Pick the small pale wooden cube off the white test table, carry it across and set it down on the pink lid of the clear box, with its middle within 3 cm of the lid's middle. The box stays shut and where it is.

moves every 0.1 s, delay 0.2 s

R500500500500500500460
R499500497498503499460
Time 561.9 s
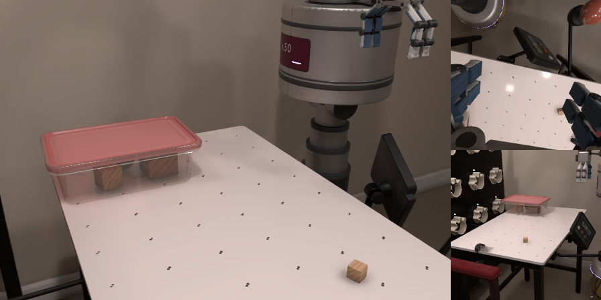C524 R589548486500600500544500410120e585420537

R498500493495507498460
R496500489491511497460
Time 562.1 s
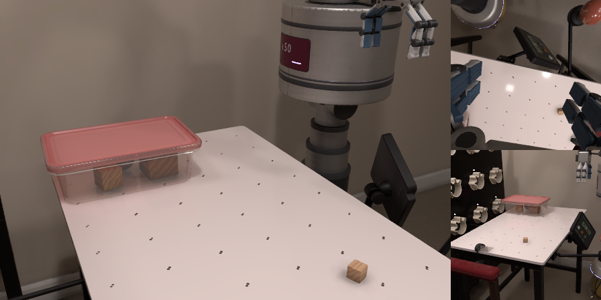C524 R589548486500600500544500410120e585420537

R495501486489514497460
R494501484488516496462
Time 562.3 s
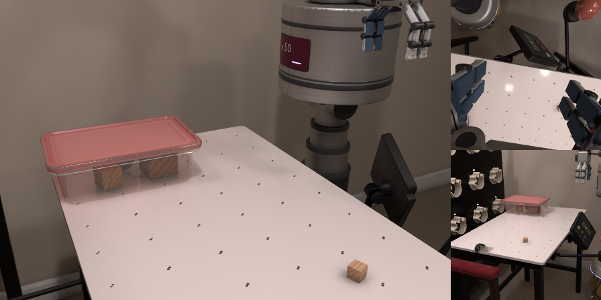C524 R589548483502600494537494407104e584419537

R494501482488518496500
R494501481488518496500
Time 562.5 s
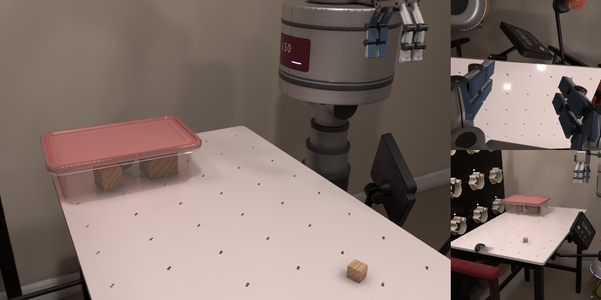C524 R588549481503599486527486405086e583419538

R494502481488518496500
R493503481489518496500
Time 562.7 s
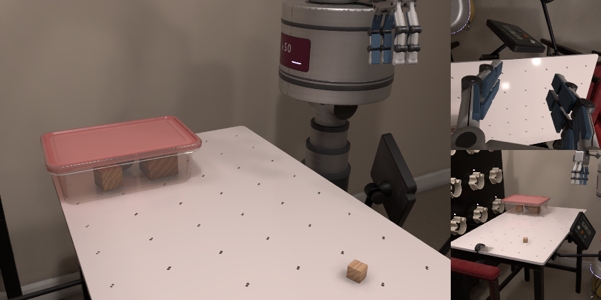C524 R586549477504597478515477404067e582419538

R493504480489518496500
R493505479489518496500
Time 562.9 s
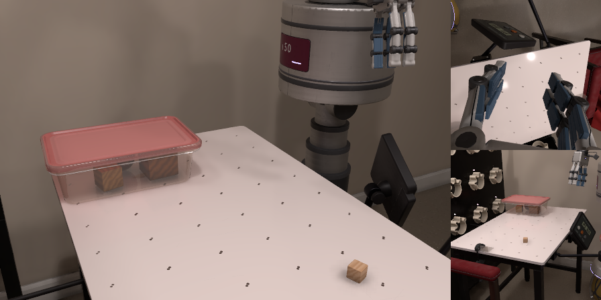C524 R585549473503595470502470405066e582419537

R493506479489518496500
R492506478489518496500
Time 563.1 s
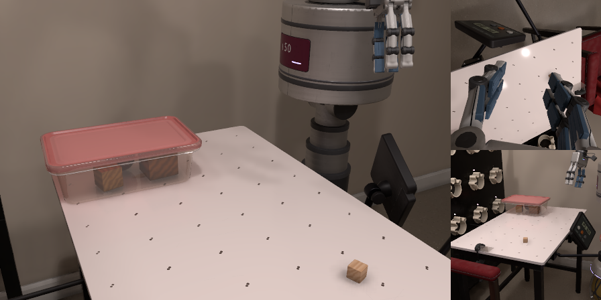C524 R584550470502593465493465407066e581420536

R491507477490519496500
R492509477490519496500
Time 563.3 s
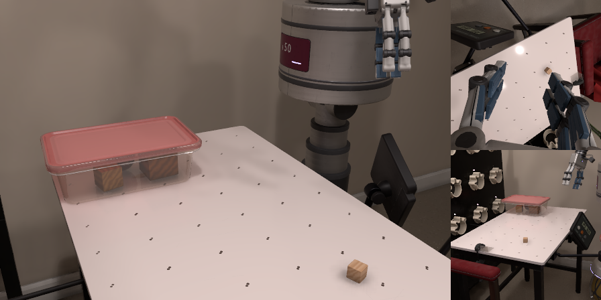C524 R582551465500590456478457412066e581422533

R492510477490519495500
R492511476490519495500
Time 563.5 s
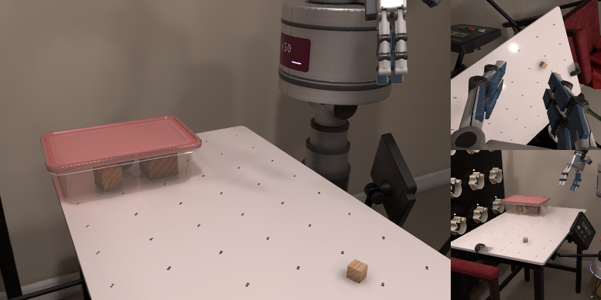C524 R581552462497588452469454417066e582423532

R492511475490519495500
R492513476491518495500
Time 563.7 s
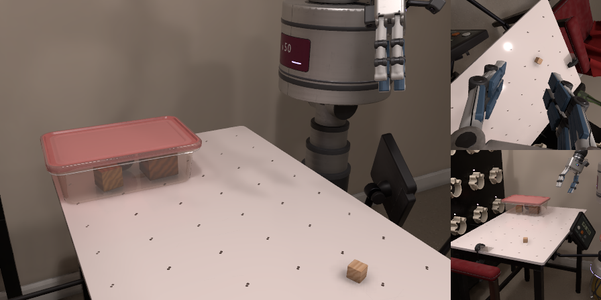C524 R579555456493584446454449427066e582427527

R492513476490518495500
R491515476491519495500
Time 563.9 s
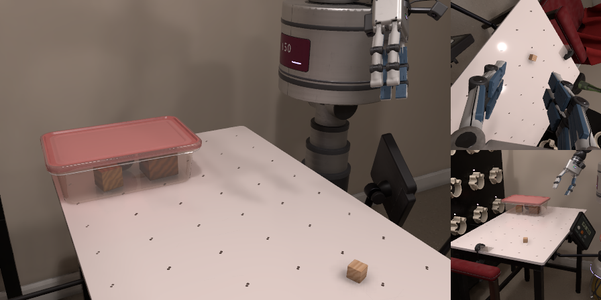C524 R577557451488581442444447437066e583431523

R492516476491519495500
R492517475490519494500
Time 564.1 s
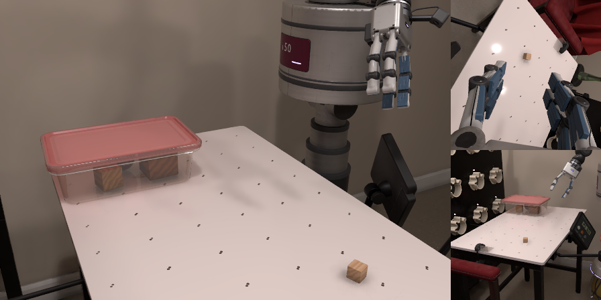C524 R576559448485578439437445445066e583433521

R492518476490518494500
R491518476490518493500
